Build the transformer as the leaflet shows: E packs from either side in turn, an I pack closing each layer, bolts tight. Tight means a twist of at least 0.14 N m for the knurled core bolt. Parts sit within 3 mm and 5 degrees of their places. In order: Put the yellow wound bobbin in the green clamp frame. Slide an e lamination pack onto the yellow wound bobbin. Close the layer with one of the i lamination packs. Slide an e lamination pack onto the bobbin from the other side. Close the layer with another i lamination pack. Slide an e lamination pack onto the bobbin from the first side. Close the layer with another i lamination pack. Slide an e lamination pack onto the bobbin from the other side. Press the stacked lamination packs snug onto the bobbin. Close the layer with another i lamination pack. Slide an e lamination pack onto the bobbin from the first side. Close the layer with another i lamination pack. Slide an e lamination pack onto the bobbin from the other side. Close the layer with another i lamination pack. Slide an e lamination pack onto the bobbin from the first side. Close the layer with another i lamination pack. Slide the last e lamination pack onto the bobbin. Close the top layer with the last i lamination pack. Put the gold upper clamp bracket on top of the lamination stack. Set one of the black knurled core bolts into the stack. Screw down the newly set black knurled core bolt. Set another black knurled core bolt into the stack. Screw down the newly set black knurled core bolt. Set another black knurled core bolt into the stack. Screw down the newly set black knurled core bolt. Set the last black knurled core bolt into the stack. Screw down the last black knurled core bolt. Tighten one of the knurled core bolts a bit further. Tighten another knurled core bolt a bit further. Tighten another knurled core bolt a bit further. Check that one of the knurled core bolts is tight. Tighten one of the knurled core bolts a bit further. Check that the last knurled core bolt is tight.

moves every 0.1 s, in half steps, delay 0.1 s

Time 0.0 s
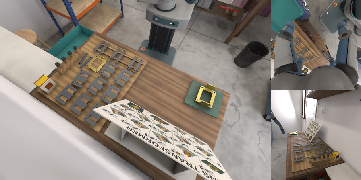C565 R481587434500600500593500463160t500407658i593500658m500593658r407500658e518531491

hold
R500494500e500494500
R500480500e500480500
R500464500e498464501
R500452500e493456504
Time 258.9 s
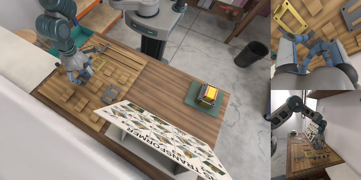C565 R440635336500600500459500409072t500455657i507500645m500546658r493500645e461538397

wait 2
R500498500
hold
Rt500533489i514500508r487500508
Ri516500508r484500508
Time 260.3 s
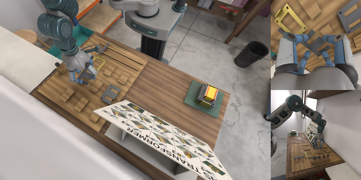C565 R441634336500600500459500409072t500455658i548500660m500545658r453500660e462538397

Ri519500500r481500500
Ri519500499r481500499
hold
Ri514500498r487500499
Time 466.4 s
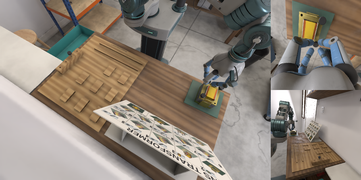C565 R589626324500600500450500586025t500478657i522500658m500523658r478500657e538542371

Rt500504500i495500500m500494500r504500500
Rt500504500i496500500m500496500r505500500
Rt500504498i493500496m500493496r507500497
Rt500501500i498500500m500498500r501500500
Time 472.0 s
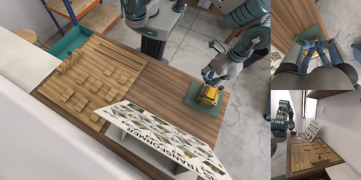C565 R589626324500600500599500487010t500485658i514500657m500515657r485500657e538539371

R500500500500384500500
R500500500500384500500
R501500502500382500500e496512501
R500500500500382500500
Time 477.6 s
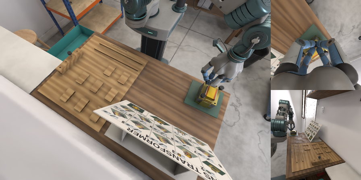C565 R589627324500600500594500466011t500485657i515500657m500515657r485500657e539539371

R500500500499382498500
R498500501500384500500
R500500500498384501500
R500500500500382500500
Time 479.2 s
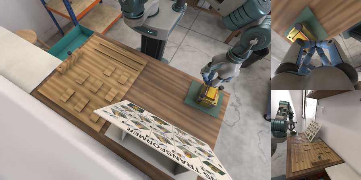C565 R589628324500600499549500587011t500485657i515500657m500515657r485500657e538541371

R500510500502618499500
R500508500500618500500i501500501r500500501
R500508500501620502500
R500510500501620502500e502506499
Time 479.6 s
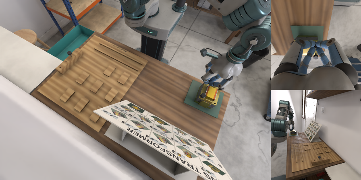C565 R589628324500600499598500518011t500485658i515500657m500515657r485500657e539540371

R501510502500618500500
R501510502500618500500
R500510500502618499500
R500510500502620499500i501500501
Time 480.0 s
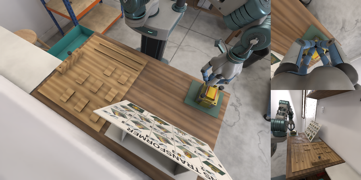C565 R589628324500600499577500436011t500485658i515500657m500515657r485500658e539540371

R501510502500620500500
R501510502500618500500
R501510502502618499500r500500499
R500510500502618499500e500504497
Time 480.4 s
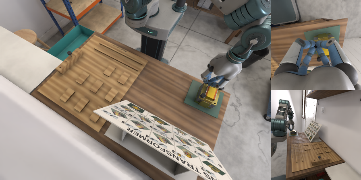C565 R589628324500600499499499400011t500485658i515500657m500515657r485500658e540539371

R500510500501620502500e502506499
R500510500501620502500m500499501
R500510500500618500500r501500500
R500510500500618500500
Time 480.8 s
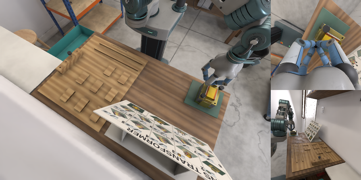C565 R589628324500600500422500437011t500485658i515500657m500515658r484500657e540539371

R500508500500620500500i502500501m500499500
R500500500500620500500
R500494500500604500500
R500494500502560499500
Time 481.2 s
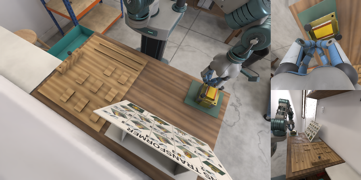C565 R589628324500600500402500520011t500485658i515500658m500515658r484500658e540537371

Ri499500500m500499499
R500498500500502500500m500500499
Ri499500499
hold
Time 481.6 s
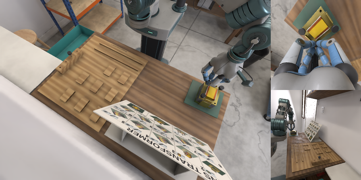C565 R589627324500600500411500545010t500485657i516500658m500514658r485500657e540536371

R500500500500486500500
R500500500500442500500
R500498500500402500500e497508500
R498498501500386500500
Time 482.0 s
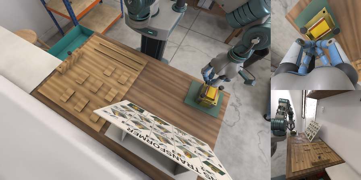C565 R589627324500600500404500528010t500485657i515500657m500515657r485500657e540536371

R497500500500382500500
R500500500500382500500
R500500500500382500500
R500500500500382500500
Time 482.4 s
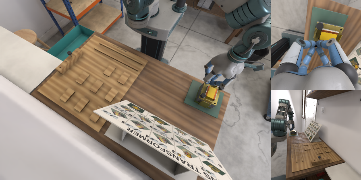C565 R589627324500600500417500444010t500485657i515500657m500515657r485500657e540537371

R500500500500382500500e496508501
R500500500500384500500
R498500501500384500500
R498500501500382500500
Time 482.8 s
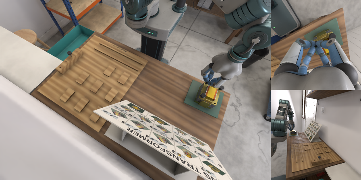C565 R589627324500600500490500401010t500485657i515500657m500515657r485500657e539539371

R500500500500382500500
R500500500500382500500
R500500500501382502500e499510498
R500500500500384500500
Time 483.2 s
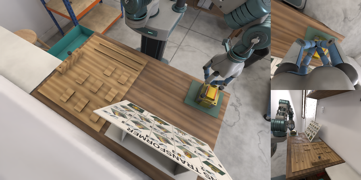C565 R589627324500600500571500429010t500485657i515500657m500515657r485500657e539539371

R500500500500384500500
R500500500500382500500
R500500500500382500500
R498500501500384500500
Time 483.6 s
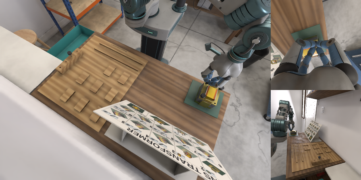C565 R589627324500600500600500509010t500485657i515500657m500515657r485500657e539540371

R500500500498384501500
R500502500497382500500e497510503
R500500500500382500500
R498498501500382500500
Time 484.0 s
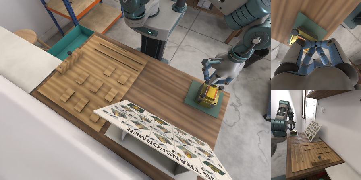C565 R589627324500600500556500583010t500485657i515500657m500515657r485500657e538541371

R503500500500382500500
R501500502500384500500
R497502500500412500500
R497512500499500498500
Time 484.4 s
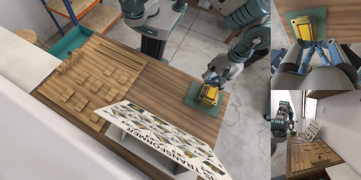C565 R589627324500600500472500596010t500485657i515500657m500515657r485500657e538542371

R500516500499580498500
R500510500500612500500t500499500e502506499
R500510500501618502500
R500510500501620502500
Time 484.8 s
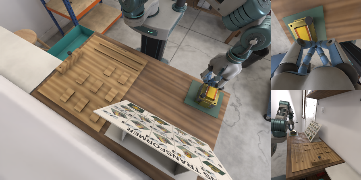C565 R589628324500600499506500600010t500486657i515500657m500515657r486500657e538542371

R500510500500620500500m500501501r499500501
R500508500500620500500
R500508500502620499500
R500510500503620500500
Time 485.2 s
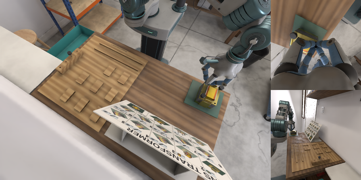C565 R589628324500600499581500558010t500485657i515500657m500515657r486500657e539541371

R500510500501618502500i499500501e503508497
R500510500501618502500
R498510501500620500500t500500501r498500501
R500510500502620499500
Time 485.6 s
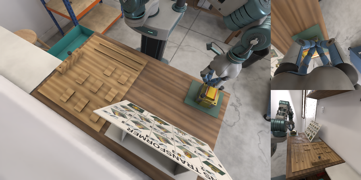C565 R589628324500600499597500475011t500485657i515500658m500515658r486500657e539541371

R500510500502618499500
R499510498500618500500
R500510500501620502500i500500499
R500510500502620499500
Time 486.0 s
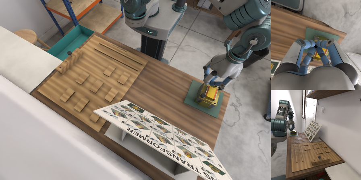C565 R589628324500600499542499409011t500485658i515500658m500515658r485500657e539539371

R499510498502618499500e497506497
R498510501500618500500
R500510500500620500500i499500500
R500510500500620500500t500500499
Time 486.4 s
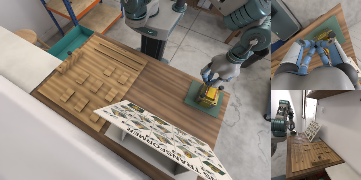C565 R589628324500600500457500410011t500485658i515500657m500515658r485500658e539539371

R500510500500618500500
R500510500501618502500
R500506500502620499500m500499500
R500498500500620500500
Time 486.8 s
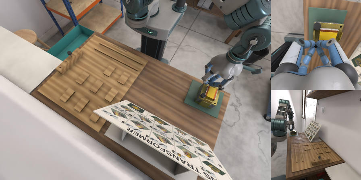C565 R589628324500600500403500476012t500485657i515500658m500516658r484500658e540538371

R500492500500604500500
R500494500500560500500r501500500
R500496500500520500500
hold
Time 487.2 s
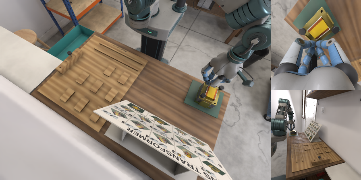C565 R589627324500600500410500544011t500485657i515500657m500515658r484500658e540536371

hold
R500500500500450500500e496508501
R497498500500402500500
R497500500500384500500
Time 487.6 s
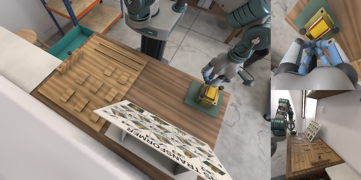C565 R589627324500600500405500532011t500485657i514500657m500515658r485500658e540537371

R500500500500382500500
R500500500500382500500
R500500500500382500500
R500500500500382500500
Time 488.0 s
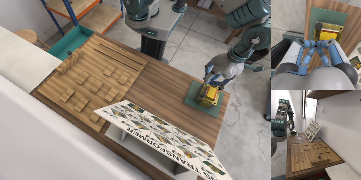C565 R589627324500600500415500448011t500485657i514500657m500515658r485500658e540538371

R500500500500384500500e496512498
R500500500500384500500
R498500501500382500500
R501500502500382500500
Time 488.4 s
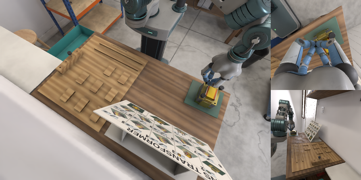C565 R589627324500600500485500401011t500485657i514500657m500515658r485500658e539539371

R500500500500382500500
R497500500500382500500
R500500500501384502500
R500500500500384500500
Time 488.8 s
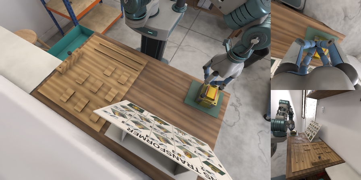C565 R589627324500600500567500426011t500485657i514500657m500515658r485500658e539539371

R500500500500382500500
R498500501500382500500e497510500
R501500502498382501500
R500500500498382501500
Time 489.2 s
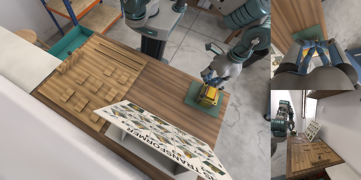C565 R589627324500600500600500505011t500485657i514500657m500515658r485500658e538540371

R500498500500384500500
R500500500500384500500
R500500500500382500500
R501500502500382500500
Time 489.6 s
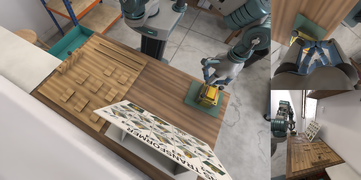C565 R589627324500600500560500580011t500485657i514500657m500515658r485500658e538541371

R500500500500384500500e497506503
R500500500500384500500
R498500501500398500500i501500500
R500508500499480498500
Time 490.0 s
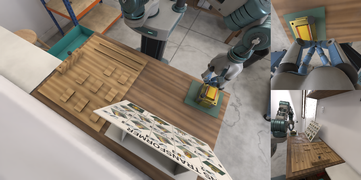C565 R589627324500600500477500597011t500485657i514500657m500515658r485500658e538542371

R499516498499568498500
R499514498500610500500
R500510500501618502500m500501500r501500499e502506499
R500510500501620502500t500500501e502506499
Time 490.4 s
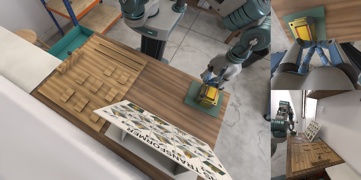C565 R589628324500600500502500600010t500485657i515500657m500514657r485500658e538541371

R500510500500620500500e502504499
R500510500500620500500i499500500
R499508498500618500500
R500508500501618502500
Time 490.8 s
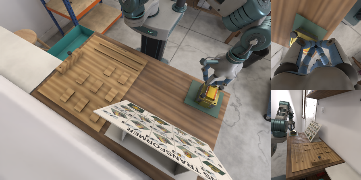C565 R589628324500600499579500561011t500485658i516500657m500515657r485500657e538542371

R500508500503618500500
R500508500502618499500
R500508500500620500500
R500510500500620500500e502504499
